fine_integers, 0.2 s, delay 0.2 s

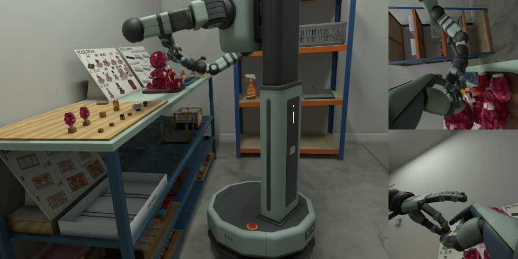R 502 41 965, -15 99 -3, 72 13 68, 14, tips 13 20 104, 13 58 105, 5 36 62, -9 34 55. L 499 64 972, 70 -12 -71, -1 98 -18, 51, tips 17 -27 105, 18 -56 106, 4 -127 87, -15 -120 83. Base. Camera -676 1108 1026, 67 -68 -28, -72 -69 -7
50220,4144,96532,-6203,-17803,-16102,1419,1253,2037,10440,1265,5823,10539,539,3609,6197,-860,3368,5544,49932,6422,97239,-981,23636,-2122,5139,1737,-2730,10475,1838,-5554,10582,388,-12705,8707,-1467,-11970,8340,0,0,0

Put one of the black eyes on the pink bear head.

50073,4990,96586,-6197,-17801,-16110,631,1285,2750,10283,1321,4966,10340,543,3622,5985,-842,3370,5345,49935,6406,97239,-980,23636,-2119,4800,1741,-2970,10416,1821,-5319,10532,388,-12718,8695,-1455,-11903,8408,5,-7,2
